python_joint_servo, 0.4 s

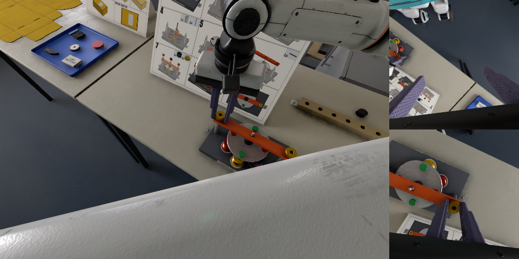R joints 80 41 -80 118 86 -97 108, 382 -147 117, -1 0 -100, 53 85 0, 25. L joints 143 31 -102 76 -48 116 -130, 397 190 483, 0 0 -100, 0 100 0, 128. Torso joints 405. Base. Head -14 60. Camera 134 -16 508, 49 -12 -87, -24 -97 0
right.servo_j([1.399, 0.722, -1.389, 2.065, 1.495, -1.692, 1.891])
right.gripper.move(0.025)
left.servo_j([2.504, 0.540, -1.780, 1.331, -0.836, 2.021, -2.260])
left.gripper.move(0.128)
torso.move(0.405)
base.move(0.000, 0.000, 0.000)
head.move(-0.237, 1.047)

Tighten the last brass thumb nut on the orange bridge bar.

right.servo_j([1.388, 0.723, -1.377, 2.066, 1.485, -1.696, 2.756])
right.gripper.move(0.040)
left.servo_j([2.504, 0.539, -1.780, 1.329, -0.836, 2.022, -2.261])
